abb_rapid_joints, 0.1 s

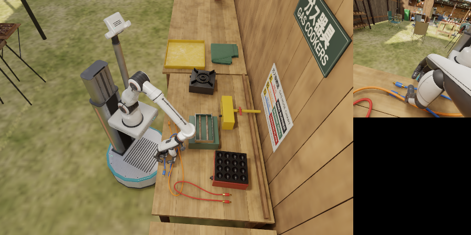R joints 7 22 105 -65 100 145, 490 -223 879, 13 -39 -91, -95 -33 0, 11, tips 24 43 155, 25 89 157, 9 62 106, -14 57 94, -31 55 85. Torso joints 423. Base. Camera 888 -733 2212, -30 52 -80, 88 48 -2
MoveAbsJ [6.8,21.9,105.4,-64.8,99.7,145.4], vmax, fine, tool0;
g_MoveTo 10.7;
Set_thumb [24.4,43.4,154.9];
Set_index [24.7,89.4,156.9];
Set_middle [9.0,61.6,105.7];
Set_ring [-13.7,56.6,94.0];
Set_little [-30.5,55.4,84.9];
Set_torso [422.5];
Set_base [0.0,0.0,0.0];

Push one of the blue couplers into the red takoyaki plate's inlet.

MoveAbsJ [7.8,21.7,105.8,-64.1,97.5,145.9], vmax, fine, tool0;
g_MoveTo 11.0;
Set_thumb [24.3,42.9,154.4];
Set_index [24.9,88.3,156.3];
Set_middle [8.9,62.0,105.0];
Set_ring [-13.8,57.1,93.4];
Set_little [-29.9,55.7,84.5];
